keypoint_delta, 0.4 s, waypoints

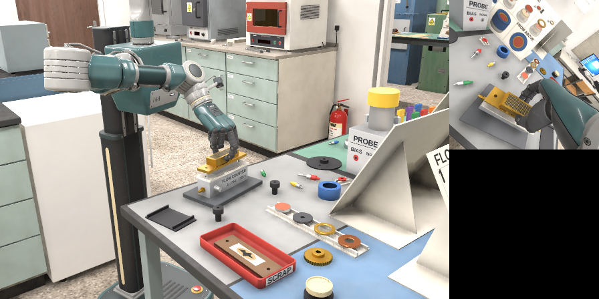R -14 411 1101, 0 100 0, 75 0 -66, 28, tips 15 24 124, 25 67 125, 7 67 125, -10 43 56, -22 42 51. Base. Camera 524, -1 34 94, 100 2 0

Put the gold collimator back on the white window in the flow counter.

R500501501511501490490501509t504535487i497483495m498482493r500500500l501499501
